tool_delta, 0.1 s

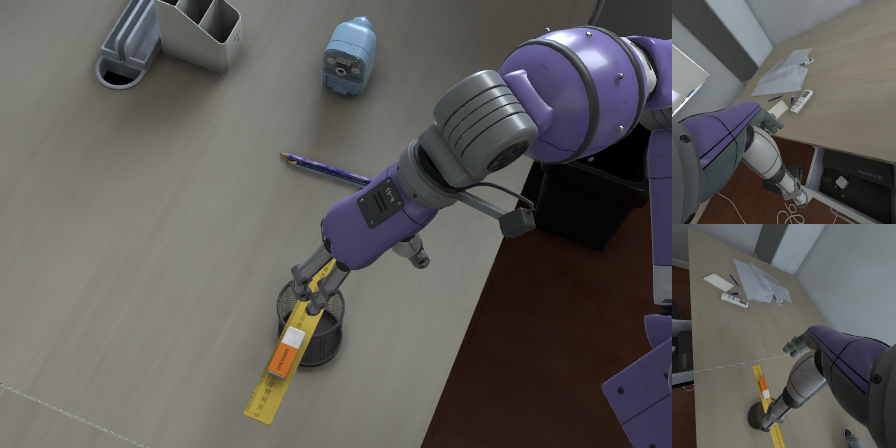R 62 982 475, 0 100 0, -93 0 -38, 96, tips 15 -12 123, 24 104 125, 6 106 125, -10 40 67. L 117 1049 73, 0 100 0, 93 0 38, 96, tips 15 12 123, 21 -106 124, 4 -106 125, -13 -107 122. Camera 1318, 3 88 48, 100 -3 0

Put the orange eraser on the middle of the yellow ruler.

R499502505500500502484t500512501i500486501m500488500r500500500 L500500500
